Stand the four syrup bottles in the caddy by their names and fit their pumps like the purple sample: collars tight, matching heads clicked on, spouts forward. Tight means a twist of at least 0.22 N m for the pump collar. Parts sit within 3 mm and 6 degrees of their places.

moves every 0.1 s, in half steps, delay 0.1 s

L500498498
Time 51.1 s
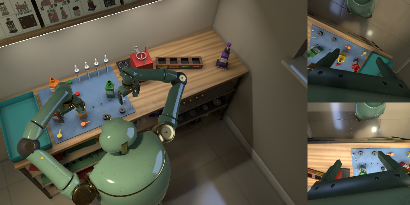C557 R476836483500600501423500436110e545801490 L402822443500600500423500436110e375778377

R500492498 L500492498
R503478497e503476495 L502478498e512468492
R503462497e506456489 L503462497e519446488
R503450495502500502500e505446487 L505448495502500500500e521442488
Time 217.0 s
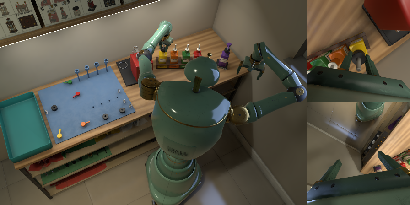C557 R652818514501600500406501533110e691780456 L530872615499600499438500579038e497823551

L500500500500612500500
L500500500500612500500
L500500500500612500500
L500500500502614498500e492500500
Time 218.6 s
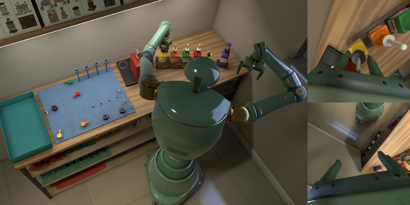C557 R652818514501600500406501533110e691780456 L531872615499600500574500433049e499826551

L498500500500414500500
L498498500500394500500
L500498500500388500500
L500500500500386500500
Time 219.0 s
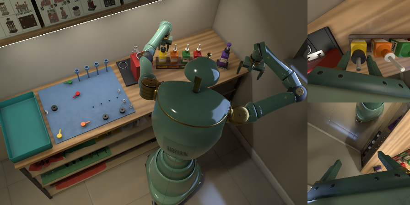C557 R652818514501600500406501533110e691780456 L530872615499600500600501502049e499826551

L500500498500386500500
L498498498500386500500
L498498498500388500500
L500500500500388500500
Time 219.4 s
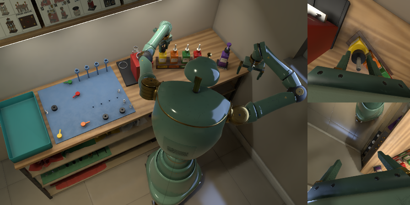C557 R652818514501600500406501533110e691780456 L530872615500600500554500584049e498825551

L500500500500386500500e495490503
L500498498500386500500
L498496498500386500500
L500498500500386500500
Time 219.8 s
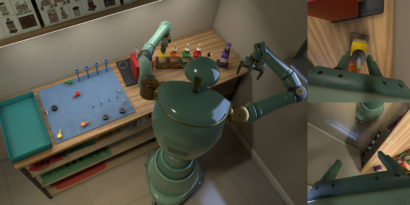C557 R652818514501600500406501533110e691780456 L530872615499600500469500595049e497824551

L500500500500386500500
L500500498500388500500
L500498498500388500500
L500498498500386500500
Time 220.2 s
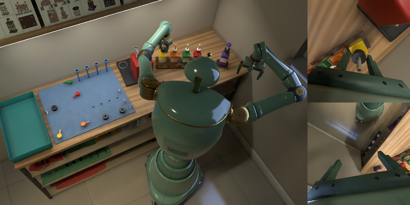C557 R652818514501600500406501533110e691780456 L531872615499600500407499538049e497823552

L500498500500386498500
L500500500500386498500
L498500498500386500500
L498498498500388500500
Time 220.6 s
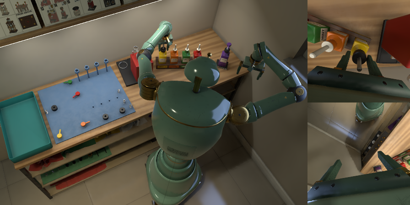C557 R652818514501600500406501533110e691780456 L531872615499600500412499452049e496822552

L500498500500388500500
L500498500500390500500
L500498498500404498500
L498498498500426498500
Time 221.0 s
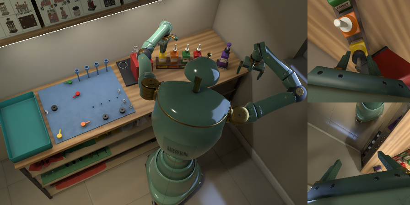C557 R652818514501600500406501533110e691780456 L531872615500600500464500407049e496821552

L498500500500458500500
hold
hold
hold
